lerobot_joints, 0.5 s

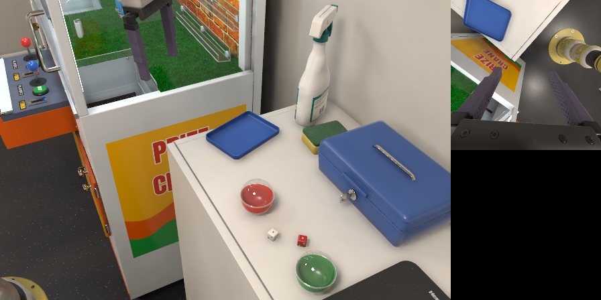R joints -32 14 9 71 -3 83 -95, 385 226 252, 7 -1 -100, -80 -60 -5, 80. Camera 191 -465 631, 33 69 -64, 90 -44 -1
{"j1.pos": -31.9, "j2.pos": 14.0, "j3.pos": 8.6, "j4.pos": 70.9, "j5.pos": -2.8, "j6.pos": 83.5, "j7.pos": -94.5, "grip.pos": 100}

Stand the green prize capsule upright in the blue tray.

{"j1.pos": -19.5, "j2.pos": 7.1, "j3.pos": 12.0, "j4.pos": 79.8, "j5.pos": -5.0, "j6.pos": 76.5, "j7.pos": -109.8, "grip.pos": 100}
